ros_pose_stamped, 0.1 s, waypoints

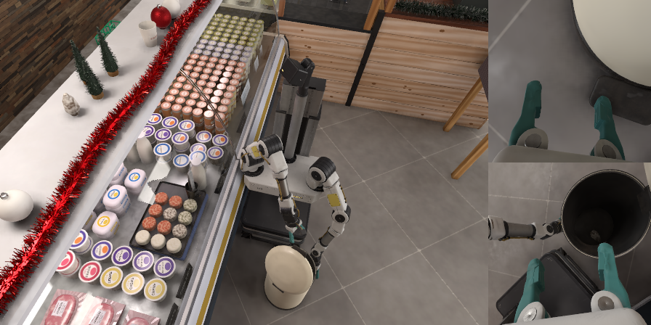R 341 125 516, 16 39 -91, 87 -49 -7, 72. L 329 283 38, 39 2 -92, -36 -92 -17, 71. Camera 1104 2 2007, -60 -13 -79, -24 97 3
right_pose: {position: {x: 0.3409, y: 0.1248, z: 0.5158}, orientation: {x: -0.847, y: -0.485, z: -0.169, w: 0.135}}
right_gripper: {position: 0.0720}
left_pose: {position: {x: 0.3291, y: 0.2828, z: 0.0385}, orientation: {x: -0.960, y: 0.197, z: -0.195, w: 0.050}}
left_gripper: {position: 0.0712}

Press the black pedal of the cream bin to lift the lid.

right_pose: {position: {x: 0.3645, y: 0.0737, z: 0.5702}, orientation: {x: -0.863, y: -0.451, z: -0.152, w: 0.170}}
left_pose: {position: {x: 0.3290, y: 0.2826, z: 0.0456}, orientation: {x: -0.957, y: 0.204, z: -0.198, w: 0.053}}
left_gripper: {position: 0.0711}
